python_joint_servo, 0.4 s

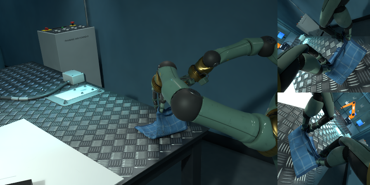R joints 124 1 73 79 90 59 -117, 456 80 916, 8 3 -100, 93 35 9, 0, tips 13 31 105, 17 43 106, 4 41 106. L joints 133 50 60 98 -76 -53 20, 464 168 922, 5 -3 -100, -90 42 -6, 0, tips 14 -32 105, 18 -43 106, 3 -41 106. Torso joints 537. Camera -163 804 1344, 70 -61 -37, -67 -74 -7
right.servo_j([2.164, 0.011, 1.276, 1.376, 1.562, 1.026, -2.043])
right.gripper.move(0.000)
right.move_thumb(0.013, 0.031, 0.105)
right.move_index(0.017, 0.043, 0.106)
right.move_middle(0.004, 0.041, 0.106)
left.servo_j([2.327, 0.866, 1.046, 1.709, -1.329, -0.924, 0.356])
left.gripper.move(0.000)
left.move_thumb(0.014, -0.032, 0.105)
left.move_index(0.018, -0.043, 0.106)
left.move_middle(0.003, -0.041, 0.106)
torso.move(0.537)

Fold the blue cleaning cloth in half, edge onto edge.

right.servo_j([1.996, -0.103, 1.258, 1.028, 1.610, 1.004, -2.281])
right.move_thumb(0.014, 0.043, 0.101)
right.move_index(0.017, 0.036, 0.103)
right.move_middle(0.004, 0.037, 0.104)
left.servo_j([2.120, 0.660, 1.068, 1.316, -1.217, -0.906, 0.147])
left.move_thumb(0.014, -0.043, 0.102)
left.move_index(0.017, -0.035, 0.102)
left.move_middle(0.003, -0.038, 0.104)
